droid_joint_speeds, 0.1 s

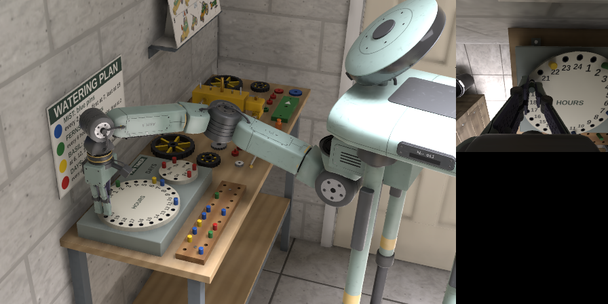R joints -4 106 -86 62 -77 101 -127, 731 375 99, 0 0 -100, 25 -97 0, 11. Torso joints 597. Base. Camera -244 1309 1045, 46 -73 -51, -84 -54 2

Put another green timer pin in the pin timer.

[0.04, -0.05, -0.02, 0.08, -0.02, -0.06, 0.03, 1.00, 0.000, 0.000, 0.000, 0.00]
